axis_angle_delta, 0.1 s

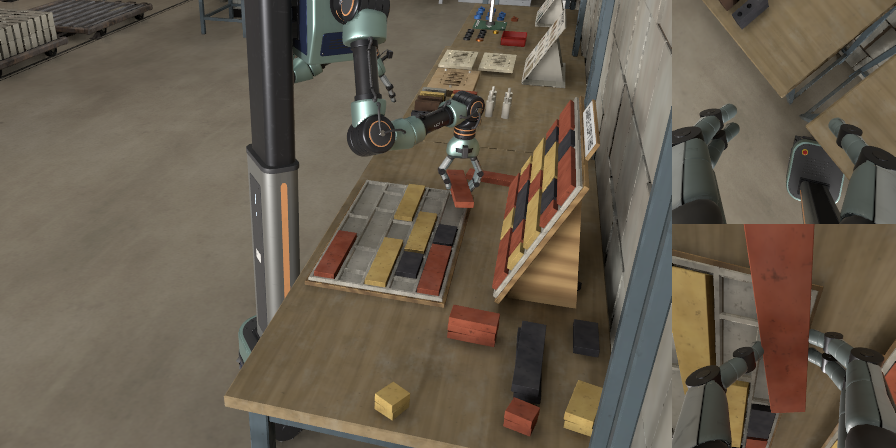R 336 -332 932, 0 0 -100, 91 -41 0, 44, tips 0 -29 145, 12 31 146, -12 31 147. L 400 290 1010, 39 14 -91, 16 -98 -8, 102, tips 0 60 146, 12 -59 147, -12 -59 147. Base. Camera -701 -1860 1791, 35 81 -48, 92 -39 0

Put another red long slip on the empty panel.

right position: -2.0 -2.4 -0.1; rotation: 0.00 0.01 -1.00 8.0; gripper: 2.9; thumb: 0.0 2.8 -1.0; index: 0.0 -2.3 -0.6; middle: 0.0 -2.4 -0.6
left position: 0.0 0.0 0.0; gripper: 10.2; thumb: 0.0 0.0 0.0; index: 0.0 0.0 0.0; middle: 0.0 -0.1 0.0
base: 0.0 0.0 0.0
